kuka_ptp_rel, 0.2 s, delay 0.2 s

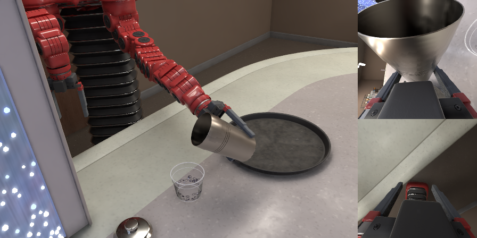R joints 18 37 -25 4 17 -40 40, 629 46 148, 0 0 -100, 0 -100 0, 80. L joints 36 27 -9 6 -31 -14 -34, 862 557 138, 73 55 -41, -2 -58 -82, 77. Torso joints 660. Camera 1526 415 626, -86 -2 -51, 3 100 -7

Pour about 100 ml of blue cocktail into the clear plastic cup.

L: GRIP(67.1)
